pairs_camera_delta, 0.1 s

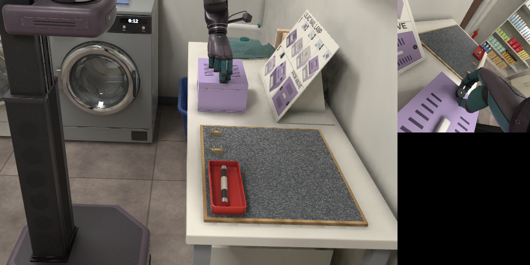R 79 -178 1433, -4 86 51, 16 51 -85, 17, tips 13 29 124, 23 63 125, 6 60 124, -10 43 56, -22 41 51. Base. Camera 685, 5 -86 -50

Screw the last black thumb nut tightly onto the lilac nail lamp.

position x=+0 y=-1 z=+0 rotation rx=-2.3 ry=+33.4 rz=+20.0 grip=-15 thumb thumb_x=+6 thumb_y=+17 thumb_z=-4 index index_x=-1 index_y=-4 index_z=-2 middle middle_x=+0 middle_y=-4 middle_z=-2 ring ring_x=+0 ring_y=+0 ring_z=+0 little little_x=+1 little_y=-1 little_z=+1 | base forward=+0 left=+0 turn_left=+0.0
